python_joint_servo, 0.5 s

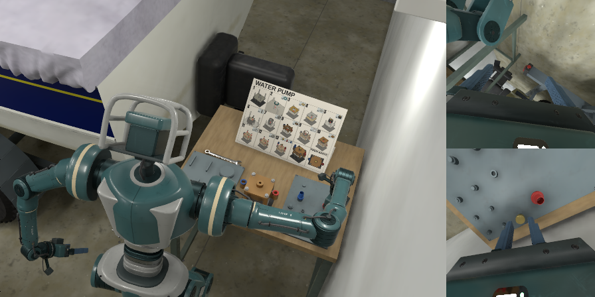R joints 40 86 -53 81 -91 77 -74, 372 -588 862, 0 0 -100, 93 -38 0, 31. L joints 5 57 -119 63 -103 -66 -159, 82 390 557, 61 -46 -64, 18 87 -46, 110. Torso joints 382. Base. Camera -761 -391 2283, 67 15 -72, 27 -96 6
right.servo_j([0.705, 1.502, -0.925, 1.413, -1.588, 1.347, -1.288])
right.gripper.move(0.031)
left.servo_j([0.091, 0.994, -2.085, 1.099, -1.806, -1.154, -2.775])
left.gripper.move(0.110)
torso.move(0.382)
base.move(0.000, 0.000, 0.000)

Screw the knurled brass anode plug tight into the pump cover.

right.servo_j([0.701, 1.499, -0.927, 1.409, -1.589, 1.339, -1.307])
